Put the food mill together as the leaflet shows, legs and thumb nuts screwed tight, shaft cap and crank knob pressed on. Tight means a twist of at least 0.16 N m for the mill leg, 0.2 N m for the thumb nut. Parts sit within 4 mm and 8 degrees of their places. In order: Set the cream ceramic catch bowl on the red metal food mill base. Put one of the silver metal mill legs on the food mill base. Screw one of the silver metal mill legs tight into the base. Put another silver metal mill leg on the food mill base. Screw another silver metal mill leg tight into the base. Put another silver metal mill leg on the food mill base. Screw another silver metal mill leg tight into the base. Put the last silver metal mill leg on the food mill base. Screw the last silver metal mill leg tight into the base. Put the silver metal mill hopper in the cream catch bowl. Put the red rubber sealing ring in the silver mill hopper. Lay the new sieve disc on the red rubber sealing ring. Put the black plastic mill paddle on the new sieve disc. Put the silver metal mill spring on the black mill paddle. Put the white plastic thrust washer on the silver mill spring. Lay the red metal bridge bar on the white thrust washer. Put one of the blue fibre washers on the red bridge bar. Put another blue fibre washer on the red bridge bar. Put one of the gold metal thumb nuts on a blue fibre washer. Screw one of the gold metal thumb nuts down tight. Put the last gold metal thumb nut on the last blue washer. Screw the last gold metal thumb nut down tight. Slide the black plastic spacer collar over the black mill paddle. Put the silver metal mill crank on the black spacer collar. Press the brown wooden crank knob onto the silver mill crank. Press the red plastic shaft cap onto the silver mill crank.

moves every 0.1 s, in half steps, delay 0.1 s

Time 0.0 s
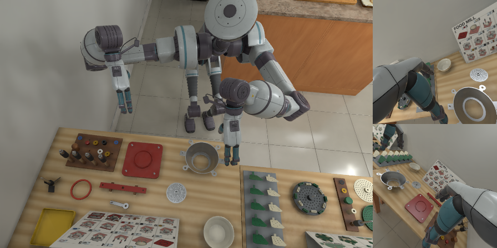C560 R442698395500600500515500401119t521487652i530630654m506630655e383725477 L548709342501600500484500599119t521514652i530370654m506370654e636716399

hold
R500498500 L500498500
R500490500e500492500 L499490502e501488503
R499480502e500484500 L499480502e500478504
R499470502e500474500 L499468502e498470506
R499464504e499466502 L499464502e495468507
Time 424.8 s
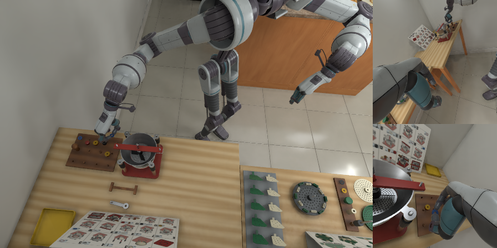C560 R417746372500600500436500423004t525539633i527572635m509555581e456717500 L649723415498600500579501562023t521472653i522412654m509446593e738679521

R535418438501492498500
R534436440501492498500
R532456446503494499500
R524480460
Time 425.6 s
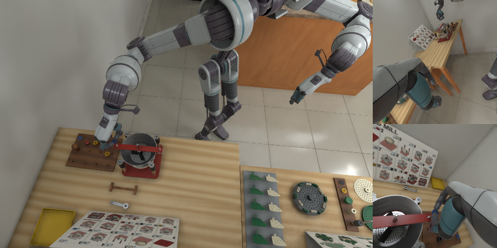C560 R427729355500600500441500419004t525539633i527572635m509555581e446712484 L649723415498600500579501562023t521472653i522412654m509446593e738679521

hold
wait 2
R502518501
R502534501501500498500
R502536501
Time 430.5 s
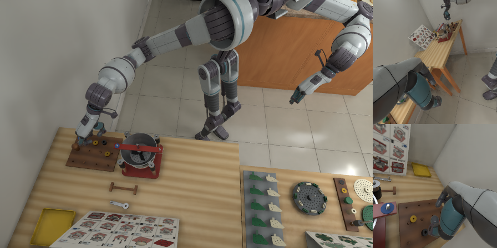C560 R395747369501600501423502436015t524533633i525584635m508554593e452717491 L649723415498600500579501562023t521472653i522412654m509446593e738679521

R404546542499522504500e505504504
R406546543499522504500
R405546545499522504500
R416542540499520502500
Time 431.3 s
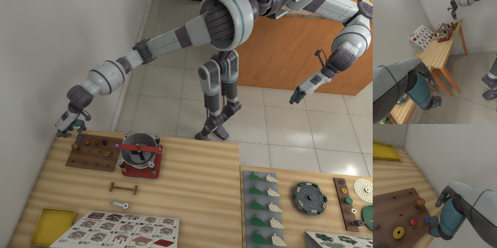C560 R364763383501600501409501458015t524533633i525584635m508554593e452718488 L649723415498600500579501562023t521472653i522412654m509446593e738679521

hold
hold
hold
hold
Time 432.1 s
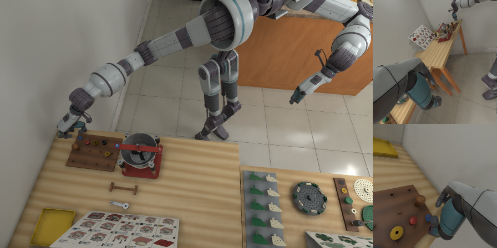C560 R365771384499600500409500458015t524533633i525584635m508554593e455722488 L649723415498600500579501562023t521472653i522412654m509446593e738679521

R503546497
R503530499
R500514500
hold
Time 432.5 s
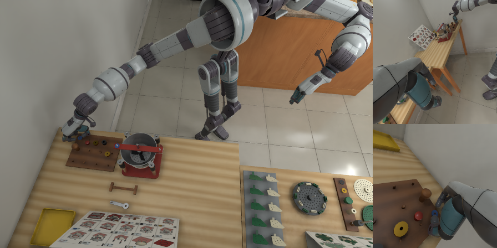C560 R366778383499600500409500458015t524533633i525584635m508554593e457724487 L649723415498600500579501562023t521472653i522412654m509446593e738679521

R500500500
hold
R500500500500502500500
hold
hold
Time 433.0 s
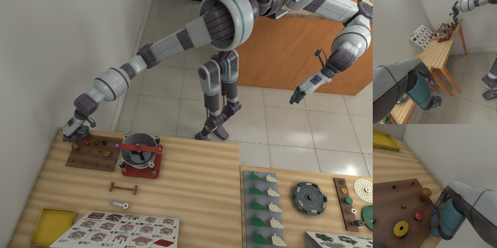C560 R366778383499600500409499459015t524533633i525584635m508554593e457724487 L649723415498600500579501562023t521472653i522412654m509446593e738679521

R501504498
R503508499
R503512499
R502512501501500498500
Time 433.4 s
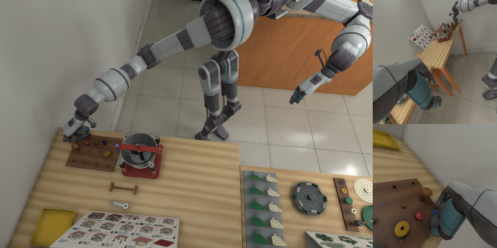C560 R366779383499600500409499459015t524533633i525584635m508554593e458725487 L649723415498600500579501562023t521472653i522412654m509446593e738679521

R500510500
hold
R500504500
Ri500500501
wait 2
R500498500
R500494500t500503499i500498500m500500498
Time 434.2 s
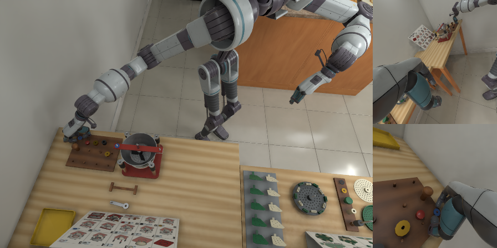C560 R366780383500600500409500459015t524533633i526584635m508554593e458725487 L649723415498600500579501562023t521472653i522412654m509446593e738679521

R500492500t500504499i500497499m501499496
hold
Rt500499501i500499501m500501502
Rt500502501i500497501
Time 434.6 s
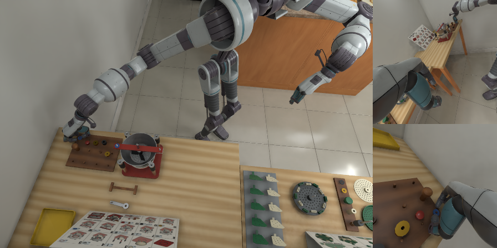C560 R366779383500600500409500459010t524536632i526581634m509553589e457725487 L649723415498600500579501562023t521472653i522412654m509446593e738679521

Ri500496501
Rt500504500i501495500m500500501
Rt500503500i501495500
Ri501495500
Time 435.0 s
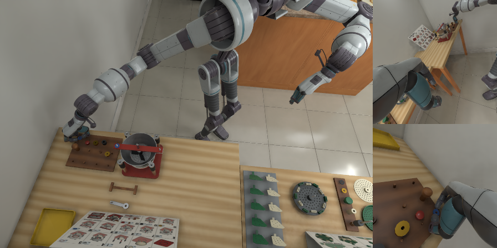C560 R366779383500600500409500459007t524538633i526577636m508554593e457725487 L649723415498600500579501562023t521472653i522412654m509446593e738679521

Rt500498499i500499499
Rt500500498i500498498m500500498
Rt500502498m500499496
Ri500497499
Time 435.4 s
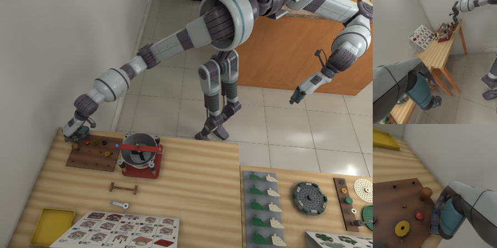C560 R366779383500600500409500459006t524538632i527575635m509554592e457725487 L649723415498600500579501562023t521472653i522412654m509446593e738679521

Rm500500496
Rt500502500i500497500m500500496
Rt500503500m500500496
Rm500500496
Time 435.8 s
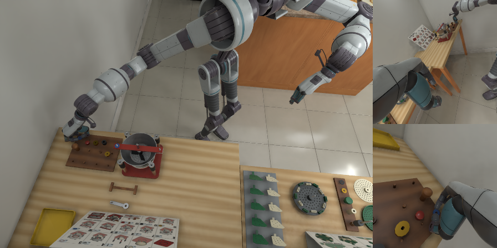C560 R366779383500600500409500459004t524539632i527573635m509554586e457725487 L649723415498600500579501562023t521472653i522412654m509446593e738679521

Ri501497499m500500496
hold
Rm500501498
hold
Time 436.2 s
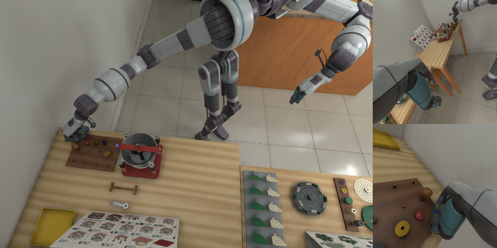C560 R366778383500600500409500459004t524539633i527573635m509554582e457725487 L649723415498600500579501562023t521472653i522412654m509446593e738679521

hold
R500496500
R500486500
R500470500
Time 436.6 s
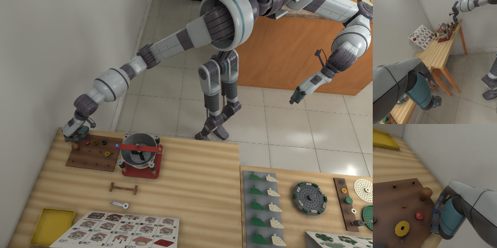C560 R366778383500600500409500459004t524539633i527573635m509555581e457724487 L649723415498600500579501562023t521472653i522412654m509446593e738679521

R504454500500498500500t501504499i500497499m500500499
R517434494500494500500
R533418487500490500500
R554414476500486500500
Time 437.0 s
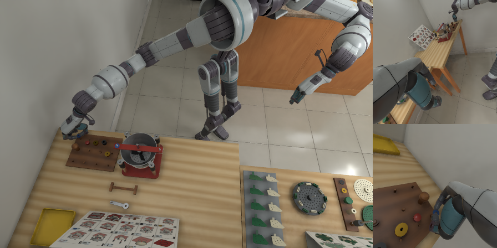C560 R368768382500600500410500457004t524539633i527573635m509555581e455721489 L649723415498600500579501562023t521472653i522412654m509446593e738679521

R571420472500482500500
R583428468501480498500
R590432468501480498500
R594436468501480498500
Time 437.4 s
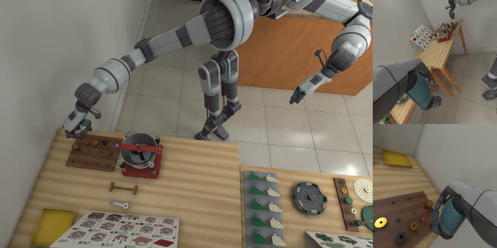C560 R382752377499600500416499446004t524539633i527573635m509555580e453717493 L649723415498600500579501562023t521472653i522412654m509446593e738679521

R596442469501480498500
R598446469501480498500
R598448469501480498500
R600452468501478498500
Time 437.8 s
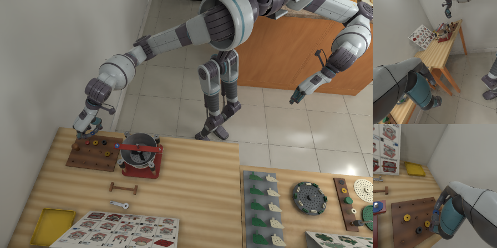C560 R401740370499600500424499436004t524539633i527573635m509555580e452716493 L649723415498600500579501562023t521472653i522412654m509446593e738679521

R602456469501478496500
R605458468501480496500
R607460468501480498500e485490479
R607464468501480498500e482488480
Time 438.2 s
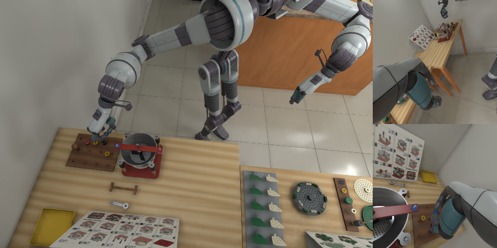C560 R421730364499600500433499426004t524539633i527573635m509555580e450714491 L649723415498600500579501562023t521472653i522412654m509446593e738679521

R606468470501480498500e484492470
R609474469501480498500e483494466
R610476470501478498500e485498460
R612480471501478498500
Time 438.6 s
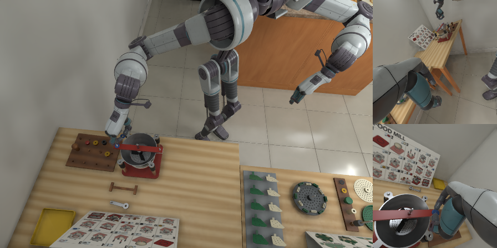C560 R442724358499600500444499417004t524539633i527573635m509555580e447713485 L649724415498600500579501562023t521472653i522412654m509446593e738679521

R612488472501480498500
R609500474501480498500
R604512476501480498500
R588526483501482498500
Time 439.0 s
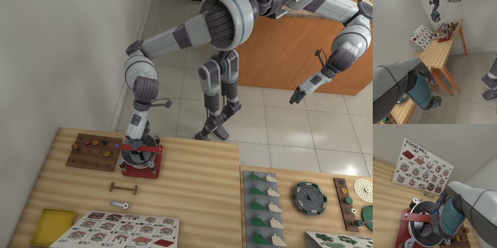C560 R464722352499600500457499410004t524539633i527573635m509555580e445714476 L649723415498600500579501562023t521472653i522412654m509446593e738679521

R566536489501486498500
R541536494501490498500
R522526498
R508514501
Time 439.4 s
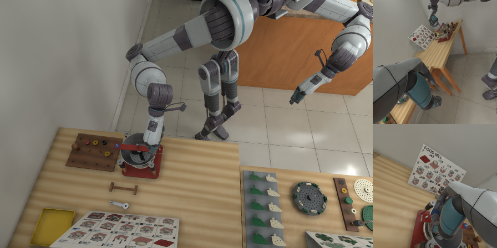C560 R477729350499600500465500406004t524539633i527573635m509555580e447716474 L649723415498600500579501562023t521472653i522412654m509446593e738679521

hold
R500500500
hold
hold
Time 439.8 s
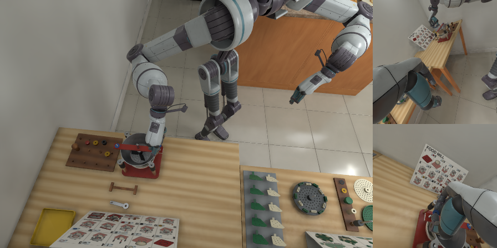C560 R477730350500600500465500406004t524539633i527573635m509555580e447717475 L649723415498600500579501562023t521472653i522412654m509446593e738679521

R501516498501498498500
R501530496503498499500
R501532496
R501522496e501500503
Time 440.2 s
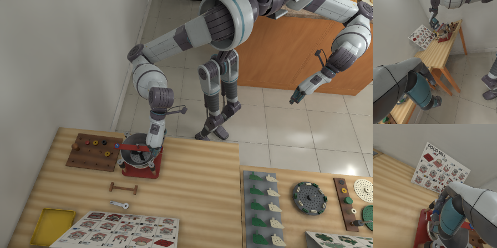C560 R478734350500600501466501406004t524539633i527573635m509555580e448718475 L649723415498600500579501562023t521472653i522412654m509446593e738679521

hold
hold
hold
hold
hold
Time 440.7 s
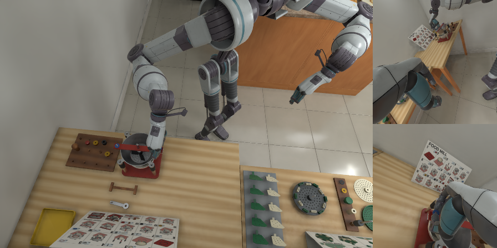C560 R478735350500600501466501406004t524539633i527573635m509555580e448717475 L649723415498600500579501562023t521472653i522412654m509446593e738679521

R500504500500502500500
R500508500
R499510502
R499512502
R500512500
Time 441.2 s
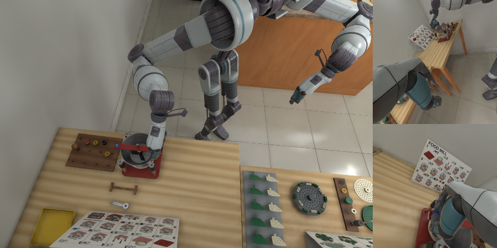C560 R478737350500600501465501406004t524539633i527573635m509555580e448718476 L649723415498600500579501562023t521472653i522412654m509446593e738679521

R500512500
R498510499
R498512499
R500512500
